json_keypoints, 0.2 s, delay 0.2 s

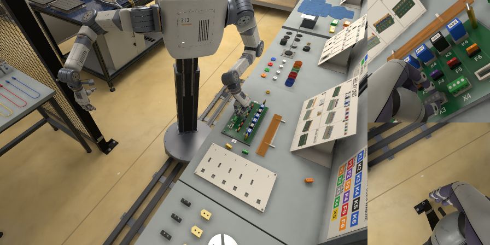R 61 -582 101, -66 24 -71, 67 -24 -70, 96, tips 15 -12 123, 21 106 124, 4 106 125, -13 107 122, -28 104 102. L 269 244 40, -1 -3 -100, -66 -75 3, 2, tips 18 -34 124, 23 -57 126, 6 -45 63, -10 -43 56, -22 -42 51. Base. Camera 984 -191 910, -62 9 -78, 17 99 -2
{"right": {"points": [140.6, -611.3, 186.5, 22.5, -568.2, 142.2, 100.0, -596.1, 60.5], "thumb": [15.0, -12.0, 123.1], "index": [21.1, 105.7, 124.2], "middle": [4.0, 106.2, 125.3], "ring": [-12.5, 106.7, 121.6], "little": [-28.1, 104.4, 102.2]}, "left": {"points": [270.7, 247.0, 159.5, 262.1, 235.3, 39.9, 276.7, 251.8, 39.3], "thumb": [17.6, -33.8, 124.1], "index": [23.2, -56.7, 126.0], "middle": [6.2, -44.9, 62.7], "ring": [-9.9, -43.0, 56.1], "little": [-21.8, -41.5, 50.8]}, "base": [0.0, 0.0, 0.000]}

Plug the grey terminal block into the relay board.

{"right": {"points": [141.4, -611.5, 186.4, 23.3, -568.4, 142.3, 100.6, -596.3, 60.4], "thumb": [14.9, -11.9, 123.1]}, "left": {"points": [272.3, 245.9, 156.5, 264.2, 234.7, 36.9, 277.5, 249.6, 36.3], "thumb": [17.8, -54.1, 116.5], "index": [20.2, -35.7, 117.0], "middle": [6.2, -45.0, 62.6], "ring": [-10.0, -43.2, 56.0], "little": [-21.5, -41.5, 50.7]}, "base": [0.1, -0.1, -0.001]}
